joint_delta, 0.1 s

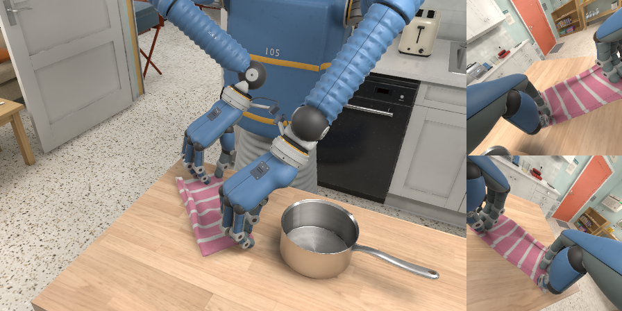R joints 109 3 57 106 -107 -82 141, 607 0 26, 1 -1 -100, 81 -59 1, 18, tips 26 53 198, 37 96 199, 7 97 200, -22 98 194. L joints 121 19 22 92 -18 -4 -30, 772 181 30, 1 -1 -100, -81 59 -1, 0, tips 27 -66 196, 37 -88 199, 7 -87 198, -22 -86 194. Torso joints 329. Camera 1427 462 737, -74 -36 -57, -43 90 1

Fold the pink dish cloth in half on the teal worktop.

R498498497500498500504502t501499501i500500500m500501501r500501500 L517499497505502489504500t500501501i500501500m500499501r500500500
